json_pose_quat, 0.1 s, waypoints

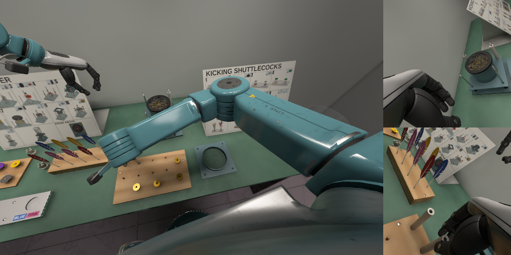R 425 121 91, 0 0 -100, 95 31 -1, 8, tips 15 34 125, 21 57 126, 4 56 126. L 634 189 253, 0 0 -100, -59 80 0, 19, tips 15 -30 125, 21 -64 126, 4 -64 125. Base. Head -19 53. Camera 155 -24 532, 57 -20 -80, -33 -95 0
{"right": {"position": [0.425, 0.121, 0.091], "rotation": [0.000, -0.589, -0.808, 0.003], "gripper": 0.008, "thumb": [0.015, 0.034, 0.125], "index": [0.021, 0.057, 0.126], "middle": [0.004, 0.056, 0.126]}, "left": {"position": [0.634, 0.189, 0.253], "rotation": [0.000, -0.313, 0.950, 0.000], "gripper": 0.019, "thumb": [0.015, -0.030, 0.125], "index": [0.021, -0.064, 0.126], "middle": [0.004, -0.064, 0.125]}, "base": [0.000, 0.000, 0.000], "head": [-0.331, 0.921]}

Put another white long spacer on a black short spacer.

{"right": {"rotation": [-0.002, -0.592, -0.806, -0.003], "gripper": 0.000, "thumb": [0.015, 0.042, 0.123], "index": [0.021, 0.055, 0.125], "middle": [0.004, 0.054, 0.125]}, "left": {"rotation": [0.003, -0.308, 0.951, -0.001], "index": [0.021, -0.065, 0.126]}, "head": [-0.329, 0.921]}
